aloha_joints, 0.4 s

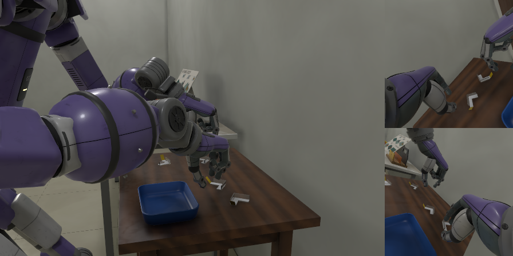R joints 25 54 -30 124 33 -35 20, 421 -136 82, 20 25 -95, 82 49 30, 23, tips 15 26 124, 24 64 126, 6 64 126, -10 40 66. L joints 47 21 -50 123 -3 -84 38, 455 18 117, 19 4 -98, -94 28 -18, 12, tips 15 -27 125, 16 -63 125, 6 -43 74, -10 -40 67. Torso joints 426. Base. Camera 256 -712 331, 21 95 -23, 98 -22 0
[0.812, 0.375, -0.875, 2.151, -0.054, -1.466, 0.671, 0.12, 0.015, -0.027, 0.125, 0.016, -0.063, 0.125, 0.006, -0.043, 0.074, -0.010, -0.040, 0.067, 0.438, 0.940, -0.532, 2.167, 0.574, -0.604, 0.352, 0.24, 0.015, 0.026, 0.124, 0.024, 0.064, 0.126, 0.006, 0.064, 0.126, -0.010, 0.040, 0.066, 0.426, 0.000, 0.000, 0.000]

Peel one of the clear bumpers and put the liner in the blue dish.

[0.749, 0.455, -0.944, 2.129, -0.134, -1.231, 0.641, 0.00, 0.016, -0.040, 0.122, 0.017, -0.050, 0.122, 0.006, -0.043, 0.073, -0.010, -0.040, 0.065, 0.843, 0.856, -0.846, 1.979, 0.909, -0.684, -0.020, 0.00, 0.016, 0.040, 0.121, 0.022, 0.055, 0.124, 0.006, 0.056, 0.123, -0.010, 0.040, 0.064, 0.426, 0.000, 0.000, 0.000]
